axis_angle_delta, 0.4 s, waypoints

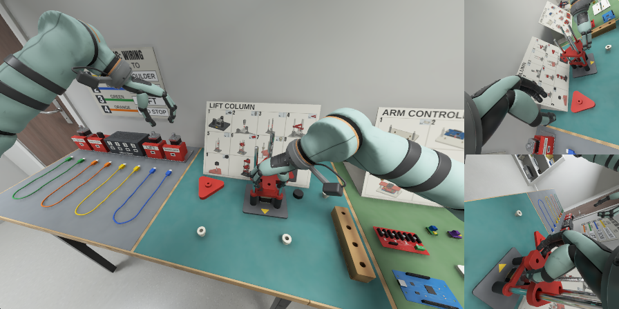R 483 3 150, 25 1 -97, -2 100 1, 42, tips 12 12 105, 20 66 105, 6 67 106. L 530 303 293, 0 0 -100, -68 73 0, 32, tips 13 -17 105, 20 -62 105, 5 -62 105. Base. Camera 191 22 464, 77 20 -60, 22 -97 -4

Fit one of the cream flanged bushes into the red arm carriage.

right position: -4.2 -1.5 1.0; rotation: 0.07 -0.36 0.93 5.4; gripper: 4.2; thumb: 0.0 0.0 0.0; index: 0.0 0.0 0.0; middle: 0.0 0.0 0.0
left position: 0.0 0.0 0.0; gripper: 3.2; thumb: 0.0 0.0 0.0; index: 0.0 0.0 0.0; middle: 0.0 0.1 0.0
base: 0.0 0.0 0.0
